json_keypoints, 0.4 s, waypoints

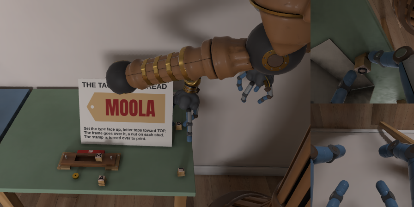R 366 -210 98, 16 2 -99, 98 13 16, 90, tips 0 -55 179, 54 0 179, 0 55 179, -54 0 179. L 485 152 33, -1 29 -96, -45 -85 -26, 40, tips 0 30 179, 145 0 159, 0 -30 179, -146 0 157. Base. Camera -194 789 973, 61 -45 -66, -61 -79 -3
{"right": {"points": [346.3, -212.5, 216.9, 311.8, -217.2, 89.5, 419.7, -203.1, 107.5], "thumb": [0.0, -55.2, 179.2], "index": [54.4, -0.1, 178.8], "middle": [0.0, 54.7, 178.7], "ring": [-54.2, -0.1, 178.8]}, "left": {"points": [485.6, 116.5, 148.1, 471.4, 126.5, 25.7, 498.3, 177.3, 41.2], "thumb": [0.0, 29.6, 178.6], "index": [145.0, 0.4, 158.6], "middle": [0.1, -29.5, 179.0], "ring": [-146.1, 0.1, 157.2]}, "base": [0.0, 0.0, 0.000]}

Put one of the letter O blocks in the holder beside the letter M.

{"right": {"points": [346.3, -212.4, 216.9, 311.8, -217.3, 89.5, 419.8, -203.2, 107.5], "index": [54.8, -0.1, 178.8], "middle": [0.0, 55.1, 178.8], "ring": [-54.6, -0.1, 178.8]}, "left": {"points": [481.3, 120.6, 149.7, 467.0, 129.0, 27.2, 499.4, 176.9, 41.1], "thumb": [0.0, 29.9, 178.7], "index": [145.5, 0.4, 158.5], "middle": [0.1, -29.9, 178.8], "ring": [-146.2, 0.1, 157.1]}, "base": [-0.1, 0.0, 0.000]}
